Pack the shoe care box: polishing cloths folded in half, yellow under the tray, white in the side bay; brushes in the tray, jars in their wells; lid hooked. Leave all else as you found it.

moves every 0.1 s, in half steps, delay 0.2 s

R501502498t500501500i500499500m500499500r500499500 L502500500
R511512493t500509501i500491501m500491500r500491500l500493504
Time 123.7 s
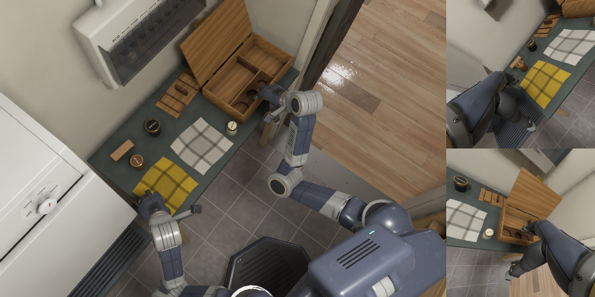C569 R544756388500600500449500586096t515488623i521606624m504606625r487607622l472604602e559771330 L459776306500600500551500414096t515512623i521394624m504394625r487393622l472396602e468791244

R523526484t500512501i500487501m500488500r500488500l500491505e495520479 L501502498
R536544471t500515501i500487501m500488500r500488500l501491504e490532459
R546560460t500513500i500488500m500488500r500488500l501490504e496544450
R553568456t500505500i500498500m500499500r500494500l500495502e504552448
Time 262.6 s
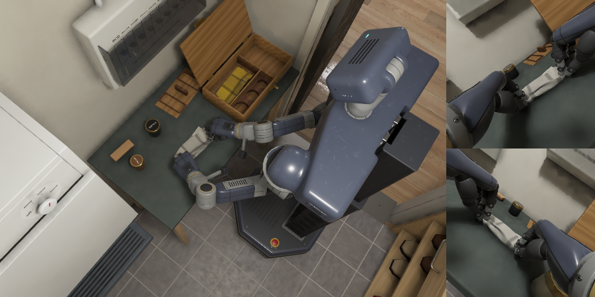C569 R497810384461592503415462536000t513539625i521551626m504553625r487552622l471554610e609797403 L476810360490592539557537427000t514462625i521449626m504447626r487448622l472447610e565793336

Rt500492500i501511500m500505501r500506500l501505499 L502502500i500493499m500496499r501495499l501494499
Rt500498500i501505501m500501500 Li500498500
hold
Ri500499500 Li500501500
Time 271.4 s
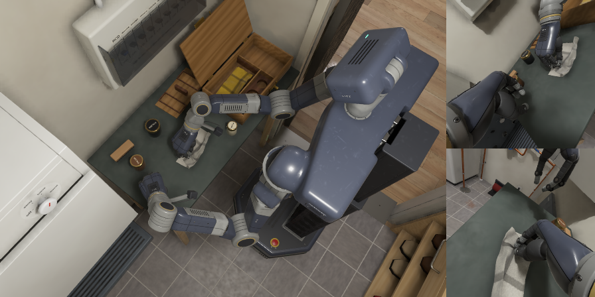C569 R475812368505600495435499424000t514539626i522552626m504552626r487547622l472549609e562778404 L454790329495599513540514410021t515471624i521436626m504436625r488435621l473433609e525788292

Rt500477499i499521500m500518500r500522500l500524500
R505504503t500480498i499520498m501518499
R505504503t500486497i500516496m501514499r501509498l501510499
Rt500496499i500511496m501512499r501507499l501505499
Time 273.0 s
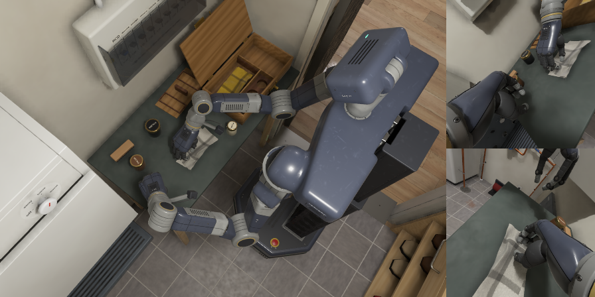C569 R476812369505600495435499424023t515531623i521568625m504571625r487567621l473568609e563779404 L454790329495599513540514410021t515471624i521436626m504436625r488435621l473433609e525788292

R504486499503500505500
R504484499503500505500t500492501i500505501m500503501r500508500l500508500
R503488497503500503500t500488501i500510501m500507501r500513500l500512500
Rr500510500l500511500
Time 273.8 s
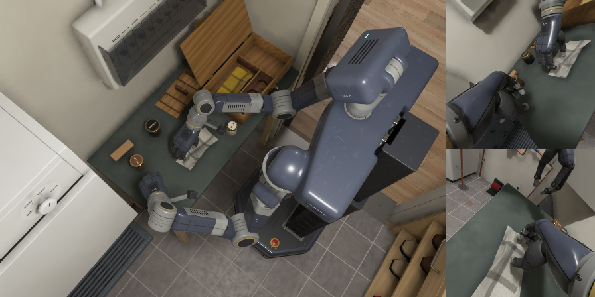C569 R476809369501600498435499424045t515517625i521577626m504577626r487577622l472579610e563779404 L454790329495599513540514410021t515471624i521436626m504436625r488435621l473433609e525788292

R494502493r500502500
R491502488
R488502486
R489506488
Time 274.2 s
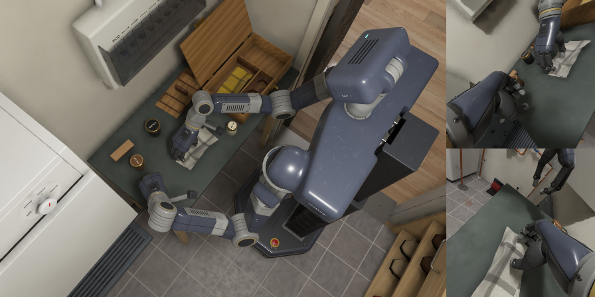C569 R475809368502600498435499424049t515514625i521579626m504579626r487579622l472582610e562778404 L454790329495599513540514410021t515471624i521436626m504436625r488435621l473433609e525788292

R494508491
R499510496
R502510500
hold
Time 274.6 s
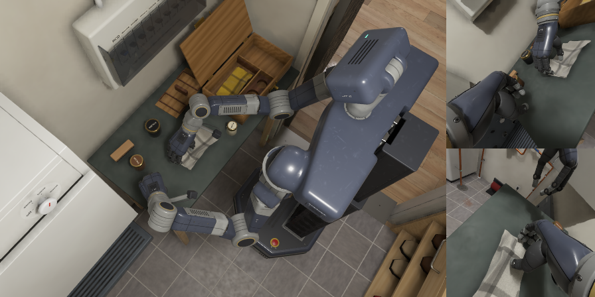C569 R473810366502600498435499424050t515514625i521579626m504579626r487579622l472582610e560777403 L454790329495599513540514410021t515471624i521436626m504436625r488435621l473433609e525788292

hold
hold
R502504501
R504508501
R505508503502500500500
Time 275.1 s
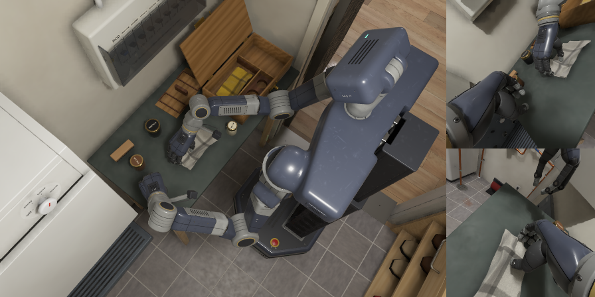C569 R473811366501600497435499424050t515514625i521579626m504579626r487579622l472582610e560777403 L454790329495599513540514410021t515471624i521436626m504436625r488435621l473433609e525788292

R504506501
R502504501
hold
hold
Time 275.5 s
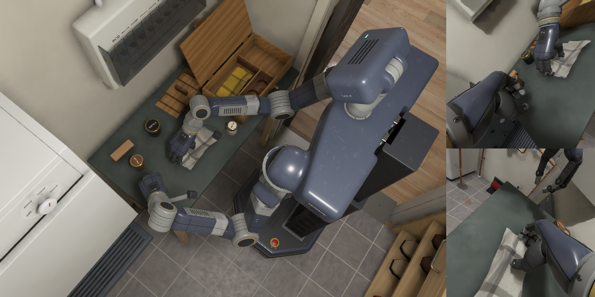C569 R473813366502600498435500424050t515514625i521579626m504579625r487579622l472582610e561777403 L454790329495599513540514410021t515471624i521436626m504436625r488435621l473433609e525788292

Rt500506500i500495500m500495500r500495500l500497500
R505502503
R505502505i500494500m500494500r500495500
Rt500505500i500494500m500494500r500495500l500497500
R505504503t500505500i500494500m500494500r500495500
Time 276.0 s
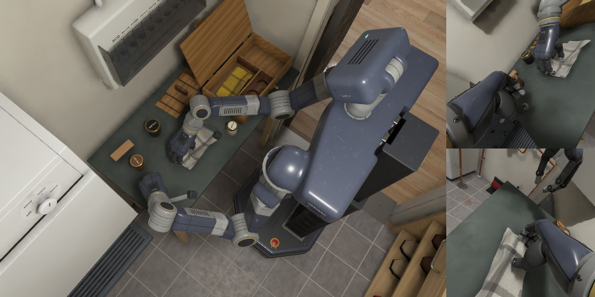C569 R474812366502600498435500424042t515518625i521575626m504575626r487575622l473579610e561777403 L454790329495599513540514410021t515471624i521436626m504436625r488435621l473433609e525788292

R505504503t499505500i500494500m500494500r500495500l500497500
R505502503t499506500i500493500m500494500r500495500l500497500
R505502503t500506499i500493499m500494499r500495500l500497500
R505504503t500507499i500493499m500494499r500495500l500497500
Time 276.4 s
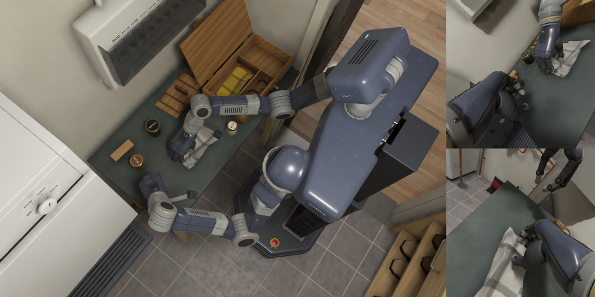C569 R474812367502600498435500424029t515523625i521566626m504568626r487568622l473576610e561778403 L454790329495599513540514410021t515471624i521436626m504436625r488435621l473433609e525788292

R505504503t500506500i500494500m500494500r500495500l500496500
R505502503t500505500m500495500r500495500
R505502503t500505500i500495500m500495500r500495500l500496500
R505504503t500506500i500494500m500494500r500495500l500495500
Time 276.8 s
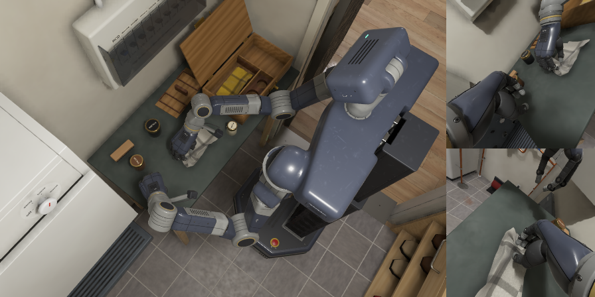C569 R475812368502600498435500424016t515528625i521559626m504561626r487562622l473571610e562778404 L454790329495599513540514410021t515471624i521436626m504436625r488435621l473433609e525788292

R505504503t500506500i500494500m500495500r500495500l500495500
R505504503t500507499i500494499m500494499r500495500l500494500
R505504505t500508499i500493499m500494499r500495500l500494499
Rt500508499m500494499r500495500l500494499
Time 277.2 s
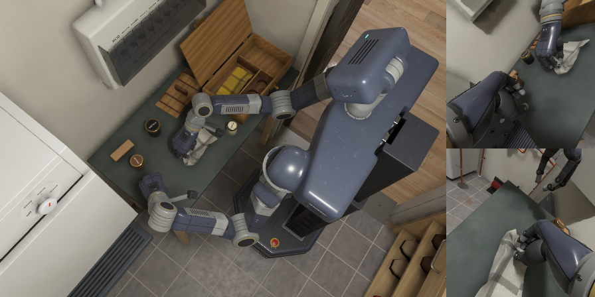C569 R475812368502600498435500424006t515532625i521553626m504556626r487555622l472565610e562779404 L454790329495599513540514410021t515471624i521436626m504436625r488435621l473433609e525788292

R502504501i500495499m500494500r500495500l500494500
Rt500503499i500498499m500494499r500495500
Rt500508498i499495499m500497499l500492500
Rt501518494i499491497m501495497l500491500
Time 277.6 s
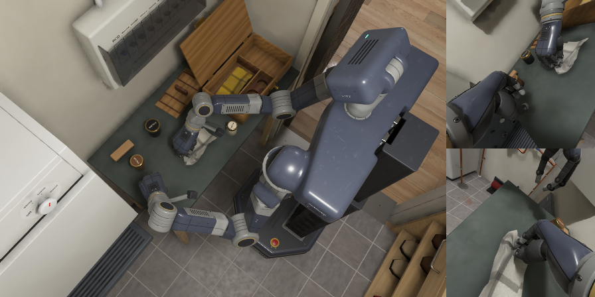C569 R475812369501600498436500424002t515534626i521550626m504552627r487549622l472558609e563779404 L454790329495599513540514410021t515471624i521436626m504436625r488435621l473433609e525788292

Rt502527490i499487495m501493496
Rt503528489i498485494
Rm501492496
hold
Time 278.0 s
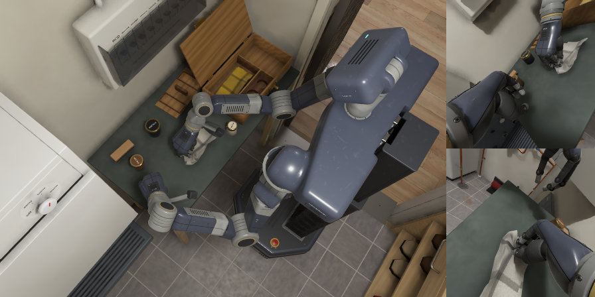C569 R475812369501600498435500424000t516536625i523550626m504551626r487547622l472549609e563779404 L454790329495599513540514410021t515471624i521436626m504436625r488435621l473433609e525788292

Rt504527489
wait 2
R502498501
R504492501
R503484503
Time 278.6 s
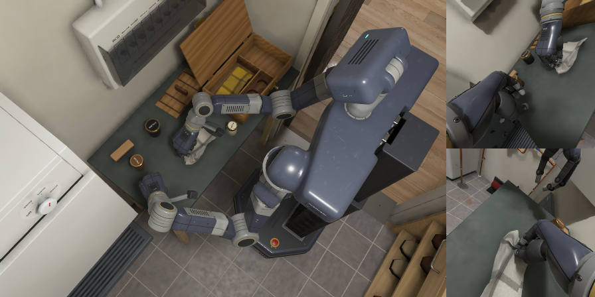C569 R476812369502600498435500424000t513536625i518551626m505551626r487547622l472549609e563779404 L454790329495599513540514410021t515471624i521436626m504436625r488435621l473433609e525788292

R505476503
R505472505499500502500
R508474506497502503500
R508476508497504503500
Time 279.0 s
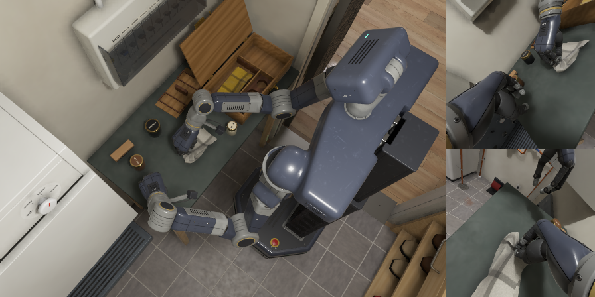C569 R476808369501600498436500424000t513536625i518551626m505551626r487547622l472549609e562778404 L454790329495599513540514410021t515471624i521436626m504436625r488435621l473433609e525788292

R508476508497502503500
R508478508497502505500
R510480508497502505500
R510486508497502503500
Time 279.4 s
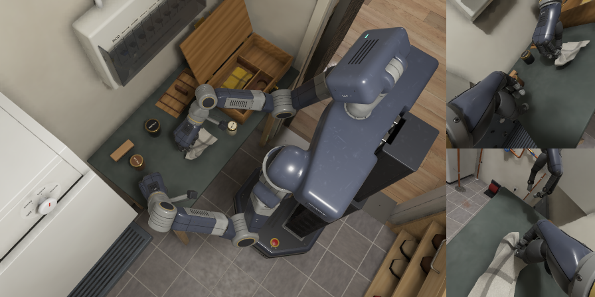C569 R477802371498600495434495425000t513536625i518551626m505551626r487547622l472549609e564780405 L454790329495599513540514410021t515471624i521436626m504436625r488435621l473433609e525788292

R506490507
hold
hold
hold
